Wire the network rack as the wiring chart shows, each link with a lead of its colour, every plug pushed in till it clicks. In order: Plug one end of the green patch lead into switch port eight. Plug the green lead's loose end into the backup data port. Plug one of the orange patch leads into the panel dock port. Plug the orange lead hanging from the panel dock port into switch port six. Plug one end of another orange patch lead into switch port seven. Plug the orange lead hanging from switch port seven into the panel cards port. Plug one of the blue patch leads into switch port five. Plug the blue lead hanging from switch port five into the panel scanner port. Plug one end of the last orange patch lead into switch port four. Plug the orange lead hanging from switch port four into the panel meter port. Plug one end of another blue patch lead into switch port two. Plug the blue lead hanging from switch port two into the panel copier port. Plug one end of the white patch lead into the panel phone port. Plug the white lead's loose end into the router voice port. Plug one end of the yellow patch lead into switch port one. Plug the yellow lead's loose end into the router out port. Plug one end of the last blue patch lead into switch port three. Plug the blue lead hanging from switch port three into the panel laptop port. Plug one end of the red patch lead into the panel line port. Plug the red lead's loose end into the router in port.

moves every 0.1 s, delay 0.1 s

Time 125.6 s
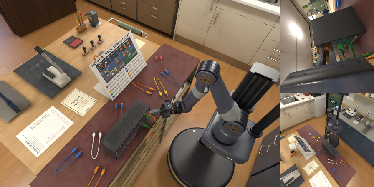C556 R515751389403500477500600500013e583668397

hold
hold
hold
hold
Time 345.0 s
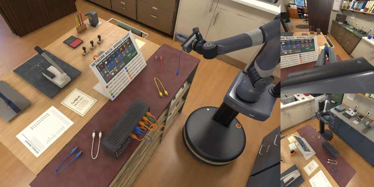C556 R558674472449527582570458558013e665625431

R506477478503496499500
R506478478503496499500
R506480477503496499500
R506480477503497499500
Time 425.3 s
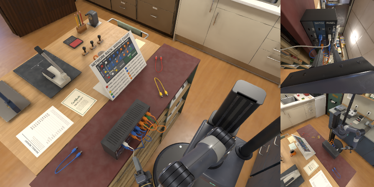C556 R498754323462502593472404491031e534671281

R514505492504490488504
R512507492504490488500
R510510492503490488500
R508514495503491487500
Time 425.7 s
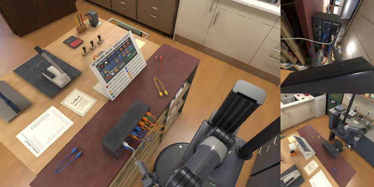C556 R503757320449505586457412480035e539670276

R507519497504491486500
R506523498504492486500
R504525499504493485504
R503526499504493485500
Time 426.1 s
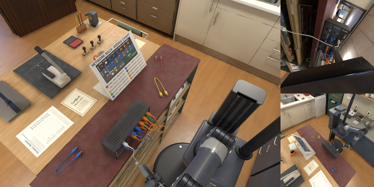C556 R506766318440511579443424468035e541674272

R504527499503493486500
R504528499503493486500
R503528499503494486500
R503528499503494486500
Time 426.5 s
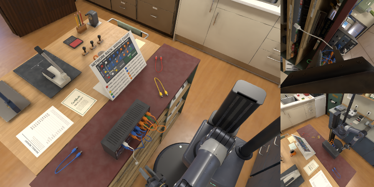C556 R507778317436520574432440458039e540681268

R503528499503494486500
R504525499502494487500
R504521499502495489500
R503515500501496492500
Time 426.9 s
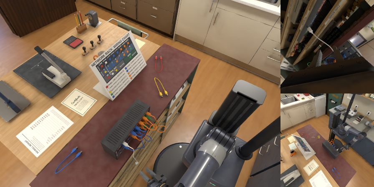C556 R509789316434530569426456449039e538687266

R502509500500498495500
R501504501
hold
hold
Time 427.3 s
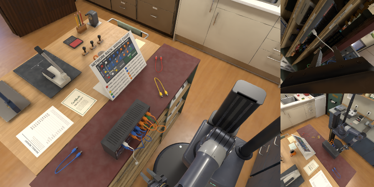C556 R509793316434534568425461447039e538690266

hold
hold
hold
R499500501
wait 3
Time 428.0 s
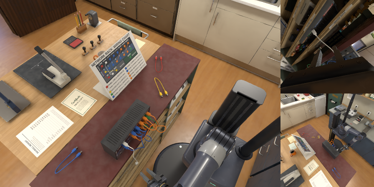C556 R509793316435534568425461447039e538690266

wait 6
R501501501
R500508501e500509500
R500516500e500517500
R500523500e500524499
R500524500e499525499
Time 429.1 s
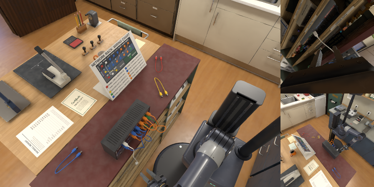C556 R509797316435534568425461447039e538694266

R500521501e500522499
R501518501e500518500
R501517501e501517500
R500515501e501516501
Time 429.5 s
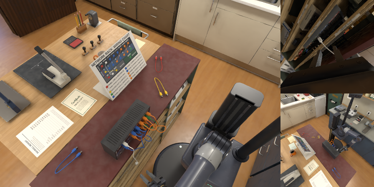C556 R509806316434534568425461447039e537703265

R500508501e501509502
hold
hold
hold
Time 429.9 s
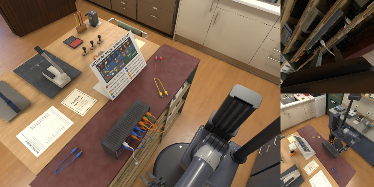C556 R509810316434534568425461447039e538707266

hold
R500501501500499499500
R499501503499498497500
R498501506498497494500
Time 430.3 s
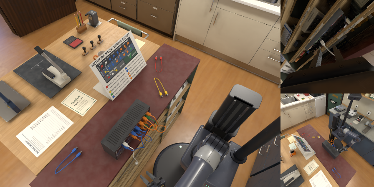C556 R509810316434534567425461446039e538707266

R497501507497496491503
R496502509496495489500
R496502511495495488496
R496501512494495487500
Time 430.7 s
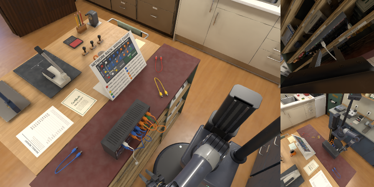C556 R508811319435544562424468444042e534702272

R496501511493494487495
R496501512493494488500
R497502513493494488500
R497501513493494488500
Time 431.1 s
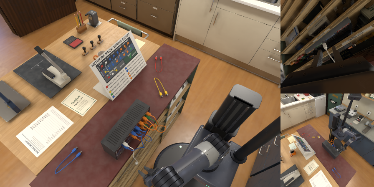C556 R506812324441561552424477440035e528693285

R496500512493494489497
R496500511493495490507
R498500510494496492500
R499500507496496495500
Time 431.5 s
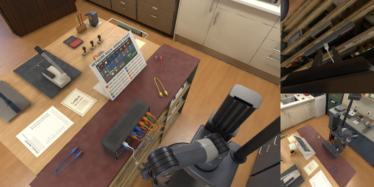C556 R504812329448575540426483435032e525684301

R500500504497497497500
R500500502
hold
hold
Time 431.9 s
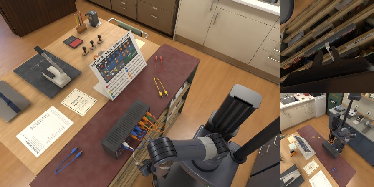C556 R504812331451580534427484433032e524681308

hold
R500500500
R498501501499501499500
R497503501498501498500
R497504502498501497500
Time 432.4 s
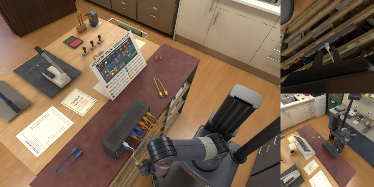C556 R503813331452581534427484434032e524681309

R498504503498501497500
R497503503498502498500
R497503503497502498500
R498504502497501497500
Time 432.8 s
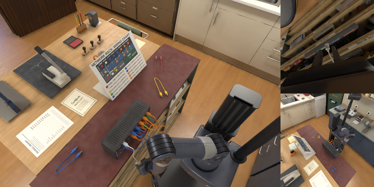C556 R502815332456584533425485436032e523681312

R497504502498501498500
R497504502498501498500
R497504502498501498500
R497503502498501498500
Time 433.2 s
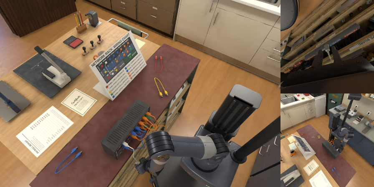C556 R500817333459586530423486437032e522682315

R498504503
R498504502
R498505502
R499505502499500500500
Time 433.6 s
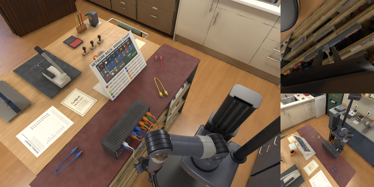C556 R499818334461587529423486438032e521683317

R499505502
R498504502
R498504502
R499503502
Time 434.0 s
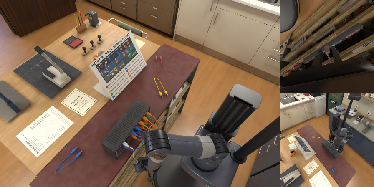C556 R498821335461587529423485438032e520685318

R500502501
hold
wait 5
R500500499
hold
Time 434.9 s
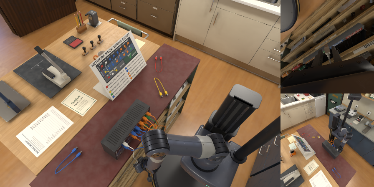C556 R498822335461587529423485438032e519686318

R501500500
hold
R501500501500500500468
R500500500
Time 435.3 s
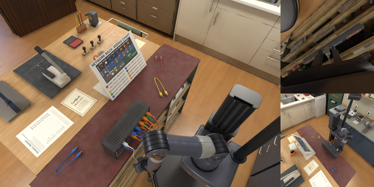C556 R498822335461587529423485438032e519686318

R500499500
hold
hold
hold
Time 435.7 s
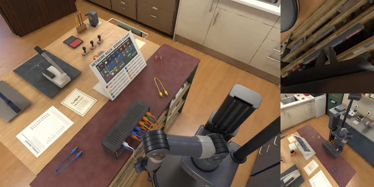C556 R498822335461587529423485438015e519686318

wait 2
R502498499
R504495498
R507491496
R509488495
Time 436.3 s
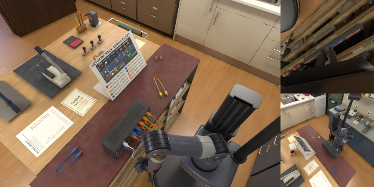C556 R499820334461587529423485438015e519685317

R510487493500501500500
R510487491499503501500
R509487490498505503500
R507487490497507504500
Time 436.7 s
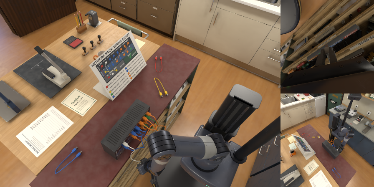C556 R503815331461587529421484441015e524680314

R504488490496510506500
R502489490494512508500
R502489490494513508500
R503489491494513508500
